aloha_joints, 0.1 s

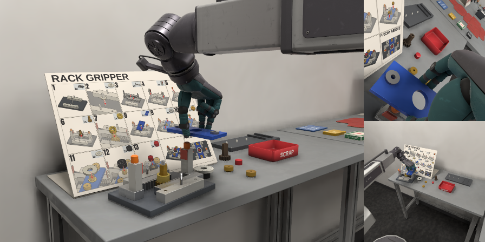R joints -4 88 134 -37 -88 91, 688 -65 136, 1 -1 -100, 8 -100 1, 50, tips 16 14 122, 24 79 123, 7 79 123, -8 29 65, -17 31 56. Torso joints 713. Camera 165 490 280, 71 -69 -16, -70 -72 -1
[-0.073, 1.542, 0.134, -0.652, -1.536, 1.587, 0.54, 0.016, 0.014, 0.122, 0.024, 0.079, 0.123, 0.007, 0.079, 0.123, -0.008, 0.029, 0.065, -0.017, 0.031, 0.056, 0.713]

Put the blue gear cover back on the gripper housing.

[-0.154, 1.537, 0.151, -0.643, -1.590, 1.658, 0.38, 0.018, 0.046, 0.113, 0.023, 0.062, 0.121, 0.006, 0.061, 0.118, -0.008, 0.029, 0.063, -0.017, 0.031, 0.057, 0.713]
